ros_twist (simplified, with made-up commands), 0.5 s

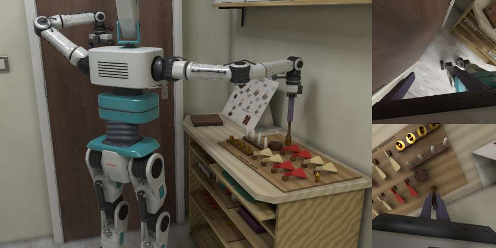R 323 -720 992, 0 1 -100, 98 17 0, 12. L 263 326 1198, 0 0 -100, 0 -100 0, 128. Base. Camera -1441 -1078 1492, 85 44 -29, 46 -89 -1

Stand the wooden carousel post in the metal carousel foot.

right_twist: {linear: {x: 0.029, y: 0.076, z: 0.094}, angular: {x: 0.00, y: 0.00, z: 0.08}}
right_gripper: {position: 0.000}
left_twist: {linear: {x: 0.000, y: 0.000, z: 0.000}, angular: {x: 0.00, y: 0.00, z: 0.00}}
left_gripper: {position: 0.128}
cmd_vel: {linear: {x: 0.000, y: 0.000}, angular: {z: 0.000}}
